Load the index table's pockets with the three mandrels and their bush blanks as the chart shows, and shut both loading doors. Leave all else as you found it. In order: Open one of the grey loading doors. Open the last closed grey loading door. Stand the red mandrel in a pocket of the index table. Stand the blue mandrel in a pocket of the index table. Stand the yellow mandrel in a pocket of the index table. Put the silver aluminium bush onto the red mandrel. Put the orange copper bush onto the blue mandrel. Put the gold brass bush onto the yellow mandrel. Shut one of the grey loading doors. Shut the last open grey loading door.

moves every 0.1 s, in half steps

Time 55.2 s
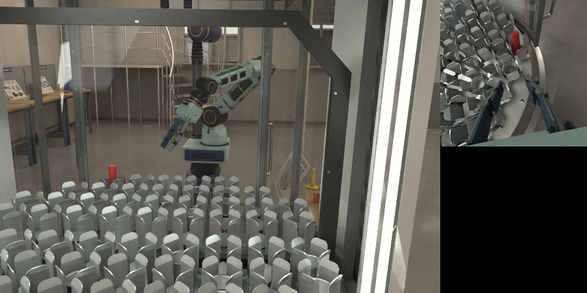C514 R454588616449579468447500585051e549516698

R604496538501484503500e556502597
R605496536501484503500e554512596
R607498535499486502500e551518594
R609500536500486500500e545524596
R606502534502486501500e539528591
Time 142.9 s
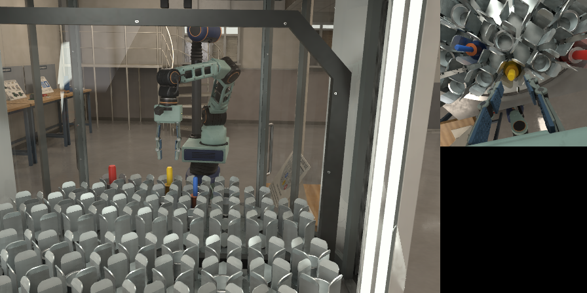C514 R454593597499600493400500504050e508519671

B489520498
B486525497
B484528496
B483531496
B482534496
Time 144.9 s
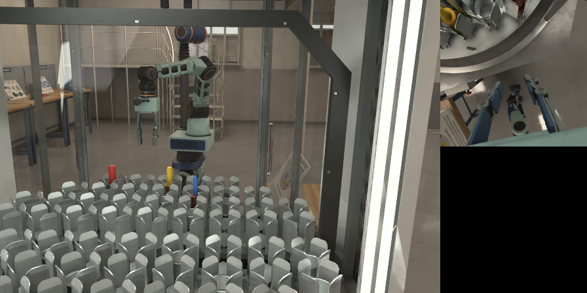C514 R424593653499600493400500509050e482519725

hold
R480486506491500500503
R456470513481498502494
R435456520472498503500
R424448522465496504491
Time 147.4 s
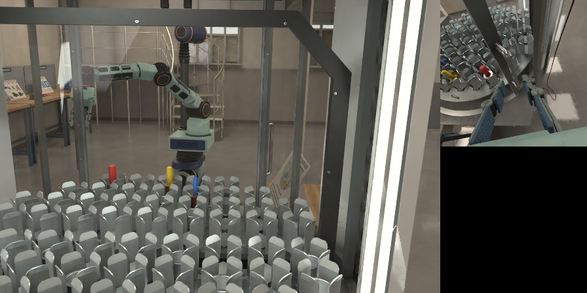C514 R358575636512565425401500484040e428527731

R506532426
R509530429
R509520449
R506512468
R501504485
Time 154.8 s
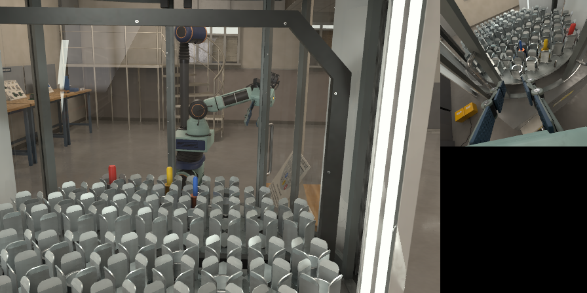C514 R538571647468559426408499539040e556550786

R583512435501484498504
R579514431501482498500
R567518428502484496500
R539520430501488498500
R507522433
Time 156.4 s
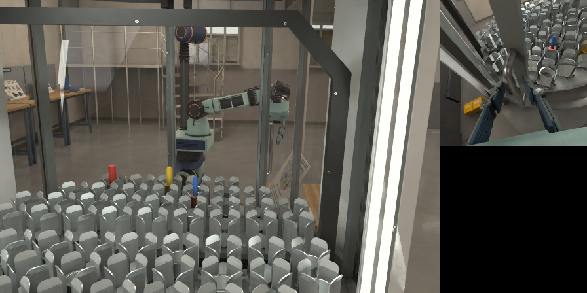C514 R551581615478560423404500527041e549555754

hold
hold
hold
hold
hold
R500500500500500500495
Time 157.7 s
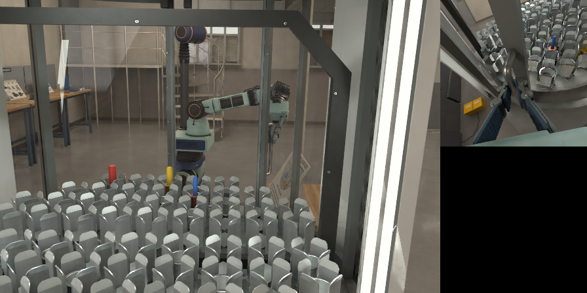C514 R551581616479560423404500527013e550555755

R430500551
R411500562507502499500
R401500564
R402500558507502499500
R402500554507504499500
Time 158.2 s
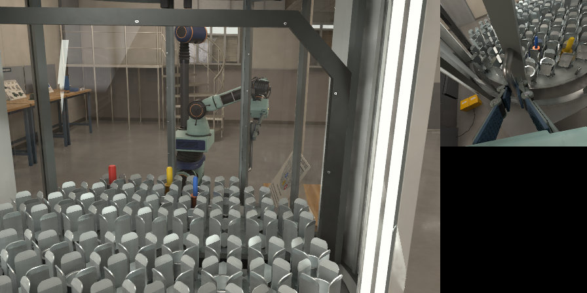C514 R531581630481562424403500525013e550542771

R397500551507504499500
R393500549507502499500
R393500545e459430516
R393502540504504500500
R390502537506504501500
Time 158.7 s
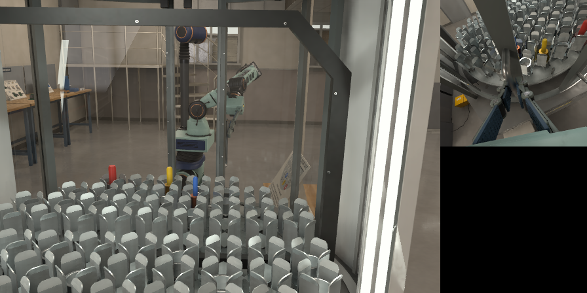C514 R506581642482565426403501524013e541523777

R388502532507502499500
R387502529507502499500
R387502524
R388502523504502500500
R404502517504502500500
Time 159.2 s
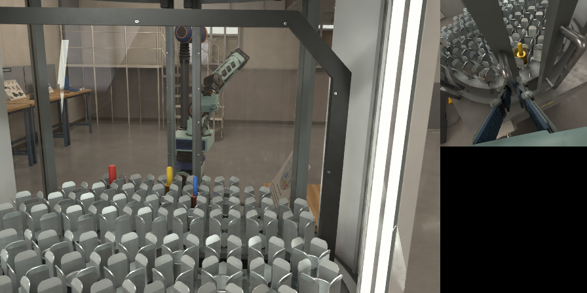C514 R479581648484569430403501523013e522506775

R422502512
R446502508
R464502505502502501500
R473502505
R478502505
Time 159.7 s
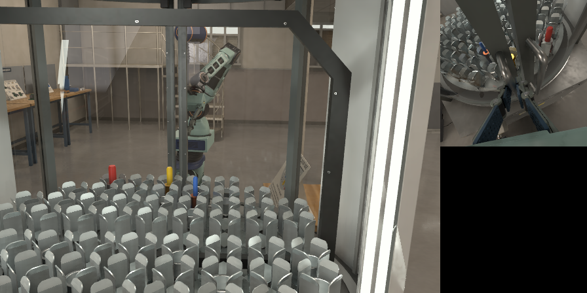C514 R466581650484570431403500523013e513501773

R480502504502500501500
R485502504
R492502503
R494502504500500500500
hold
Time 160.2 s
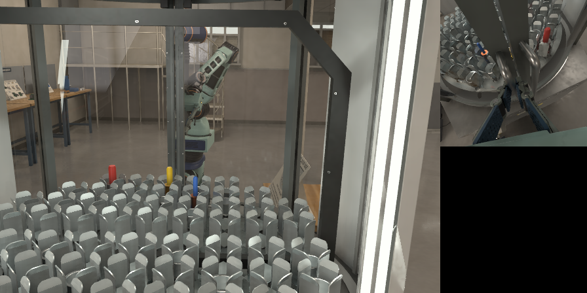C514 R463581650484570431403500523013e510499772

hold
R495502502502500501521
hold
hold
hold
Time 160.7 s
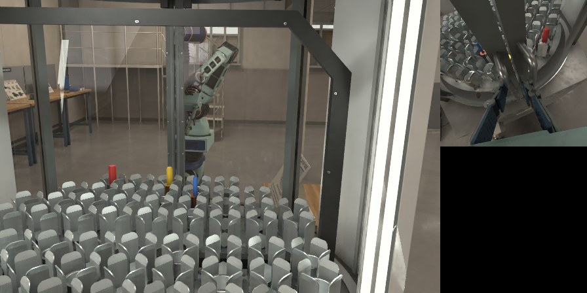C514 R462581650484571431403500523032e510500772

R504498506
R508490530
R515480558500500500503
R520472571
R520470571500500500540
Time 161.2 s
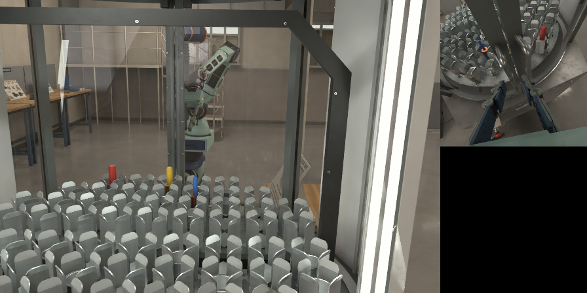C514 R465577661484570431403500523037e514499783

R517466568500500500540
R516458565500500500540
R514454551502500501540
R509458533502500501540
R506462525503500499540
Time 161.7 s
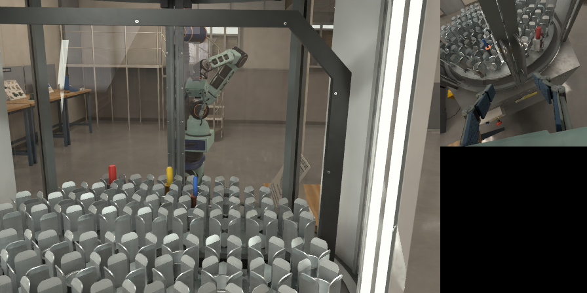C514 R468566676484570431403500522097e524506799

R506464525501500498540
R506476516500500500527
hold
hold
hold
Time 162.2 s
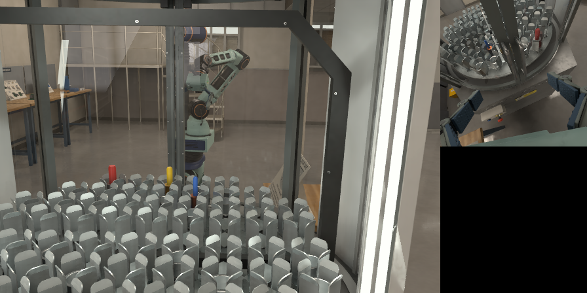C514 R469561679484571431403500522138e527509802

hold
hold
hold
hold
hold
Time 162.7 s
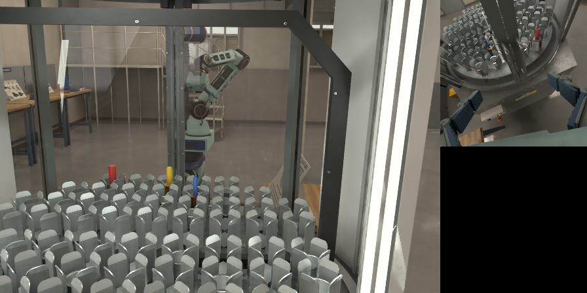C514 R469561679484571431403500522138e527508802

hold
hold
hold
hold
hold
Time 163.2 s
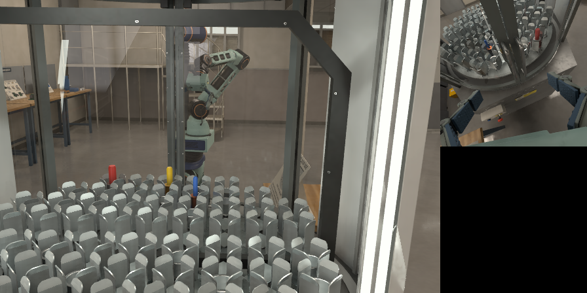C514 R469561679484571431403500522138e527508802

done
